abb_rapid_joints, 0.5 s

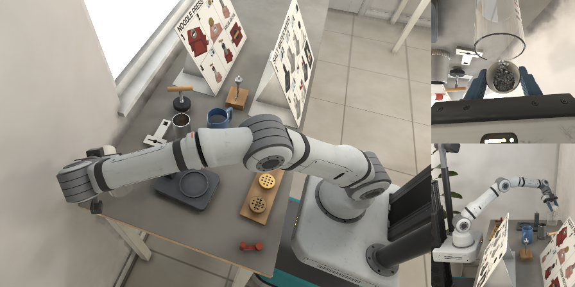R joints -32 49 54 -45 80 98, 735 238 138, 38 -58 -72, 84 54 0, 53. Torso joints 317. Base. Camera 312 505 794, 21 -54 -82, -93 -37 1
MoveAbsJ [-32.0,48.8,53.9,-45.0,80.2,98.3], vmax, fine, tool0;
g_MoveTo 52.9;
Set_torso [317.2];
Set_base [0.0,0.0,0.0];

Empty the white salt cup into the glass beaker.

MoveAbsJ [-34.1,49.4,56.3,-53.4,81.4,103.2], vmax, fine, tool0;
g_MoveTo 47.4;
Set_base [0.2,0.0,0.0];
